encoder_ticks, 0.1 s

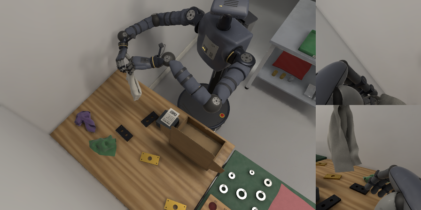R joints 42 54 -32 88 115 -54 -17, 587 -228 243, -3 69 -72, 82 43 38, 50, tips 15 14 125, 21 79 125, 4 80 125, -12 80 121, -27 82 109. L joints 94 23 -72 100 37 -58 58, 625 -63 458, 56 -32 -77, -66 38 -64, 0, tips 14 -38 125, 23 -52 126, 3 -51 126, -13 -47 122, -28 -49 110. Torso joints 730. Base. Camera 817 621 1386, -20 -40 -89, -85 52 -5
2525,2661,1688,3045,3357,1430,1852,50,15,14,125,21,79,125,4,80,125,-12,80,121,-27,82,109,3116,2309,1234,3188,2469,1387,2704,0,14,-38,125,23,-52,126,3,-51,126,-13,-47,122,-28,-49,110,730,0,0,2048

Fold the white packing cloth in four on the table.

2545,2644,1672,3017,3355,1426,1912,50,15,14,124,21,80,125,4,80,125,-12,80,121,-27,81,109,3116,2309,1234,3188,2469,1387,2704,0,19,-71,110,19,-34,118,5,-41,121,-13,-47,122,-28,-49,110,730,0,0,2048
